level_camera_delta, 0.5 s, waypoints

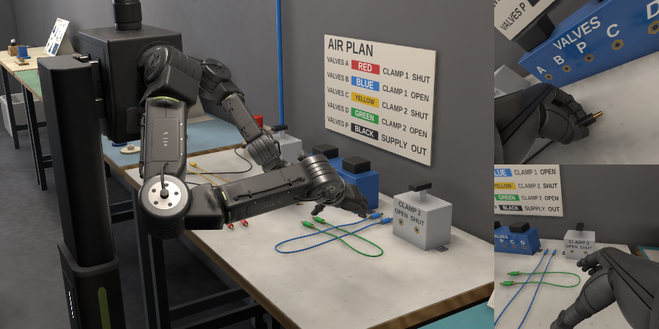R 170 535 1268, -20 76 61, 95 0 30, 81, tips 13 -10 103, 18 89 104, 3 90 105, -11 90 102, -24 88 86. L 100 675 1680, 9 99 -6, -58 0 -81, 10, tips 12 -28 105, 21 -51 106, 6 -51 105, -9 -34 55, -18 -33 50. Base. Camera 688, -1 32 95, 100 5 0

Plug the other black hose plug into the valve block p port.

R500500500t500500500 L500502499499500501490t502480492i498510496m499508496r500500498l501500498 B500500500
